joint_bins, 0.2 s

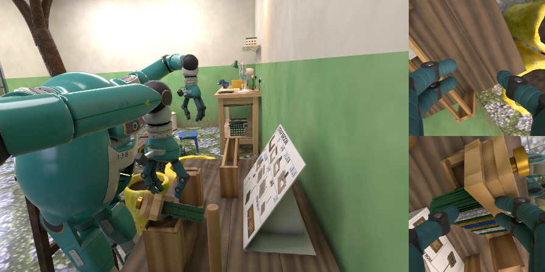R joints 79 79 -55 128 96 -89 -98, 373 -224 214, -1 6 -100, -97 23 2, 41, tips 0 -30 145, 12 28 146, -12 29 146. L joints 112 103 -82 137 -69 86 -153, 315 297 291, 0 0 -100, -86 51 0, 46, tips 0 32 145, 12 -31 146, -12 -31 146. Torso joints 455. Base. Camera 589 -726 504, -21 94 -28, 98 20 -6

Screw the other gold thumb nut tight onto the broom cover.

129 126 128 128 128 127 129 82 128 128 128 128 128 128 128 128 128 128 128 128 128 128 128 128 93 128 128 128 128 128 128 128 128 128 128 128 128 128
